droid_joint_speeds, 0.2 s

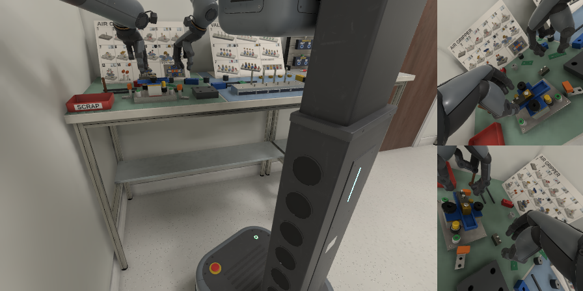R joints 91 52 -96 107 -124 53 -102, 526 -22 958, -1 1 -100, 98 22 0, 30, tips 17 25 124, 26 71 125, 6 71 125, -13 40 66. L joints 46 76 -67 126 43 -43 52, 537 145 968, 2 -7 -100, -89 45 -5, 36, tips 17 -21 124, 26 -73 125, 6 -73 124, -13 -40 66. Torso joints 711. Base. Camera -278 454 1104, 68 -55 -48, -63 -78 1

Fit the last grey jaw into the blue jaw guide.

[-0.24, -0.69, 0.08, -0.63, -0.21, 0.80, 1.12, 0.68, 0.000, -0.030, 0.004, 0.000, 0.000, 0.000, 0.000, 0.005, -0.002, 0.000, 0.000, 0.000, 0.34, 0.19, -0.09, -0.15, 0.94, 0.30, -1.12, 0.62, 0.000, 0.000, 0.000, 0.000, 0.000, 0.000, 0.000, 0.000, 0.000, 0.000, 0.000, 0.000, 0.000, 0.000, 0.000, 0.00]
